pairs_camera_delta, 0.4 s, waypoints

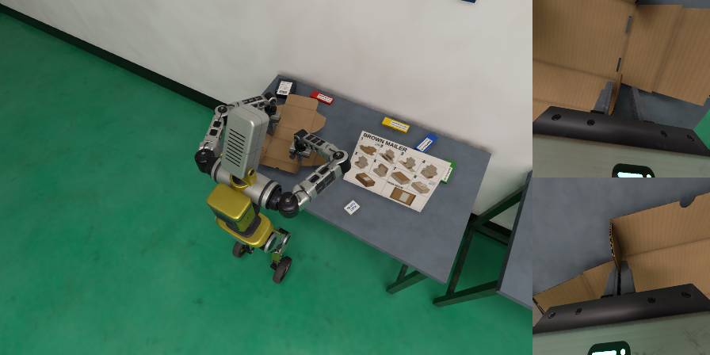R 192 -96 1645, 7 54 84, -93 -28 25, 2. L 27 -293 1757, 2 67 74, -94 -24 24, 30. Base. Camera 1459, -9 -48 -87

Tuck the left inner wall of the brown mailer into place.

R: position x=+0 y=+0 z=+0 rotation rx=-0.1 ry=+0.2 rz=+0.1 grip=-2 | L: position x=+0 y=-1 z=+1 rotation rx=+0.3 ry=-0.2 rz=+0.1 grip=-18 | base forward=+0 left=+0 turn_left=+0.0
